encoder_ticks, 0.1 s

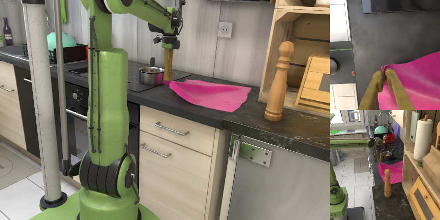R joints -19 2 101 -1 90 100, 586 181 994, 0 -1 -100, 99 16 -1, 2. Torso joints 17. Camera -431 -527 1312, 76 54 -36, 59 -81 5
1833,2067,3194,2040,3067,3180,2,17

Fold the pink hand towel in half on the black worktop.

1806,2080,3228,2044,3065,3247,4,17
